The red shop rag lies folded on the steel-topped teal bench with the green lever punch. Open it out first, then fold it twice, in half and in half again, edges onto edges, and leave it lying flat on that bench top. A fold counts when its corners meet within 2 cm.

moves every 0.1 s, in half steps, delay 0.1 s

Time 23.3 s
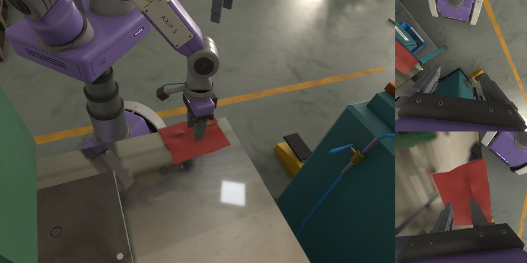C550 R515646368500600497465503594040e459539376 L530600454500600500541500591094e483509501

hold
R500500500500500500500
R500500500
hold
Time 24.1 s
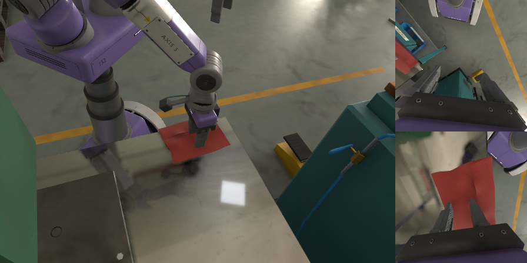C550 R516649368499600500461500592040e460542376 L530600454500600500541500591094e483509501

R503518503
R495510507499504498500
R489502515500508500500
R483502523500508500500
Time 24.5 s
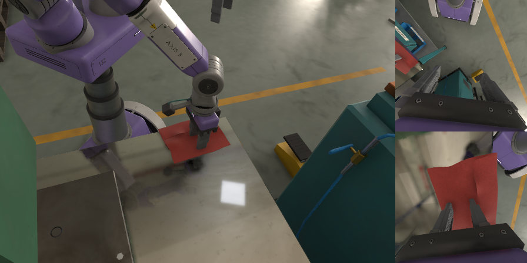C550 R516652369500600499460501592040e461542376 L530600454500600500541500591094e483509501

R480504528500508500500
R477502534504504502500
R475502535505502503500
R477502534507500505500
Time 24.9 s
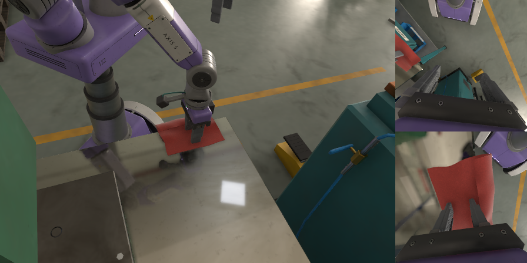C550 R512652376499600501464499593040e460539378 L530600454500600500541500591094e483509501

R478502533508500503500
R480504528
R481504524
R486504520
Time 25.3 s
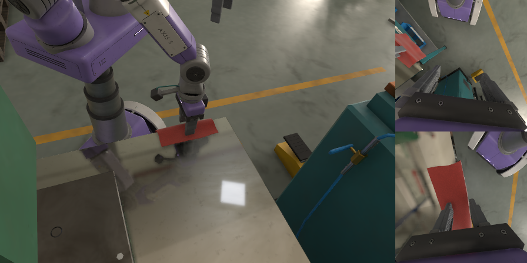C550 R507651382498600504465496593040e459536379 L530600454500600500541500591094e483509501

R491504514
hold
hold
hold
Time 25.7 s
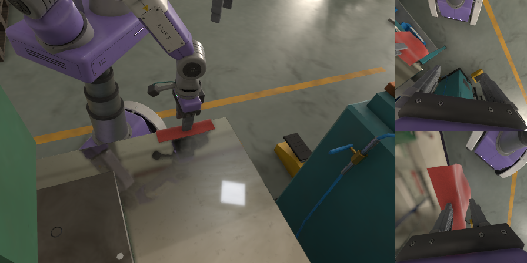C550 R506651384498600504465496593040e459535380 L530600454500600500541500591094e483509501

hold
hold
hold
hold
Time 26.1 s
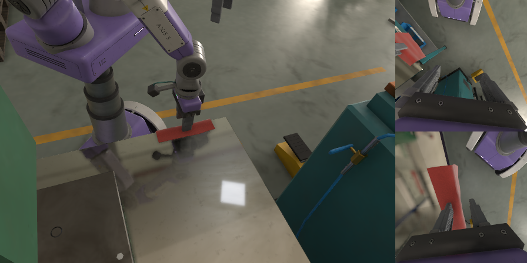C550 R506651384498600504465496593040e459535380 L530600454500600500541500591094e483509501

hold
hold
hold
hold
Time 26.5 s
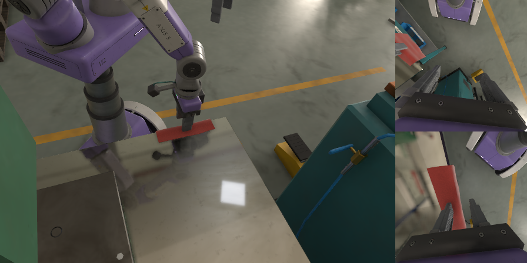C550 R506651384498600504465496593040e459535380 L530600454500600500541500591094e483509501

hold
hold
hold
hold
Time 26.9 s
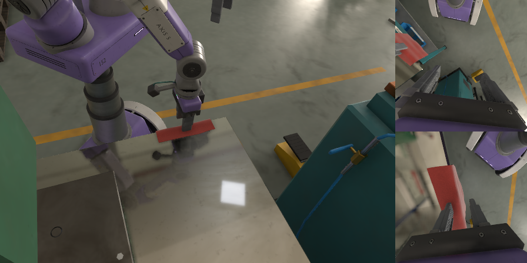C550 R506651384498600504465496593040e459535380 L530600454500600500541500591094e483509501

hold
hold
hold
hold
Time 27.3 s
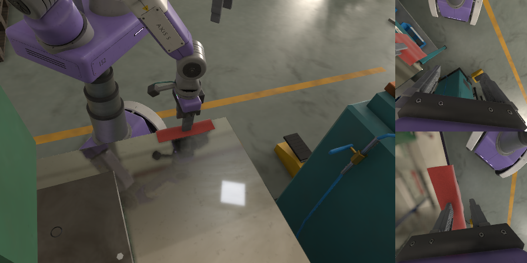C550 R506651384498600504465496593040e459535380 L530600454500600500541500591094e483509501

hold
hold
hold
hold
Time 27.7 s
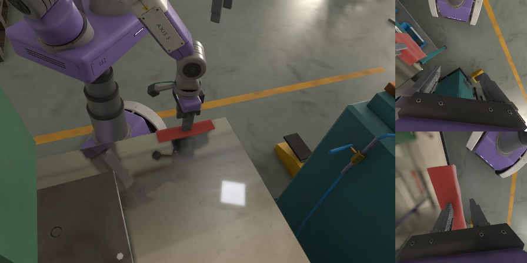C550 R506651384498600504465496593040e459535380 L530600454500600500541500591094e483509501

hold
hold
hold
hold
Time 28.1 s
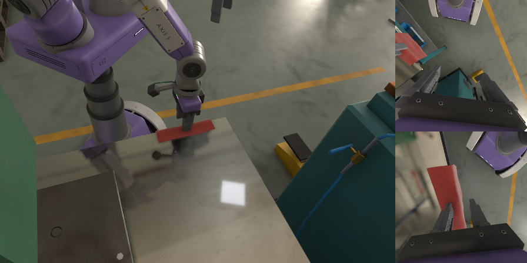C550 R506651384498600504465496593040e459535380 L530600454500600500541500591094e483509501

hold
hold
hold
hold
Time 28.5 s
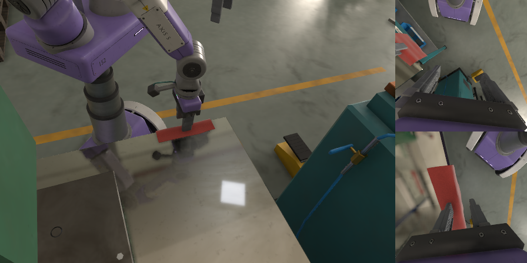C550 R506651384498600504465496593040e459535380 L530600454500600500541500591094e483509501

hold
hold
R501506492
R504508480
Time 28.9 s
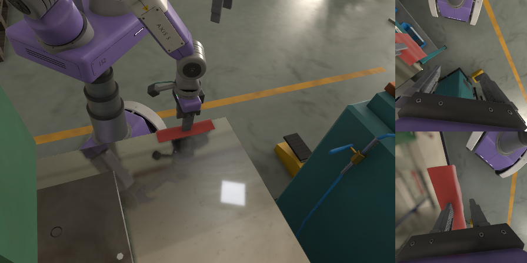C550 R506651384498600504465496593040e459536380 L530600454500600500541500591094e483509501

R507508465
R510508451
R512508441
R513508436
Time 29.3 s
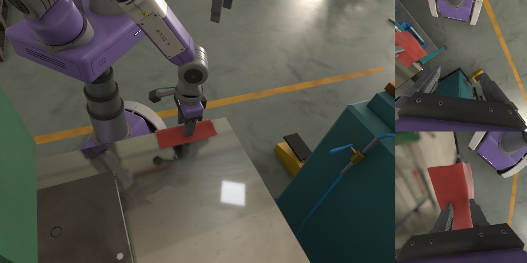C550 R508651376498600504465496593040e458539376 L530600454500600500541500591094e483509501

R514508434
R513508436497500500500
R511510440496500498500
R511508445496500498500
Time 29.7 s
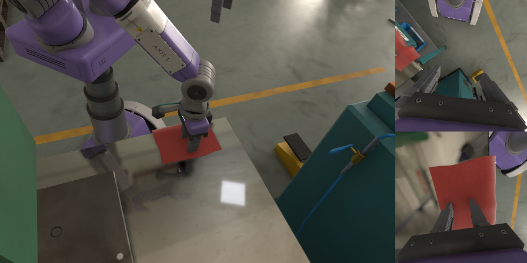C550 R511652363499600502464497593040e457544371 L530600454500600500541500591094e483509501

R508508458497500500500
R506508471
hold
R499508493
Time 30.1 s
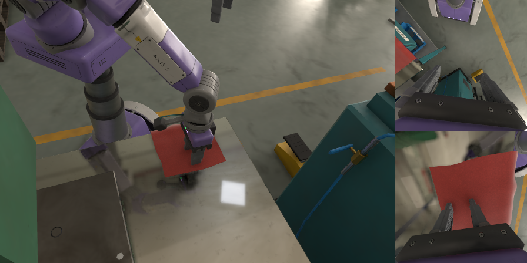C550 R513652355500600500464500593040e457546370 L530600454500600500541500591094e483509501

hold
hold
R497498500
R497490503499500498500
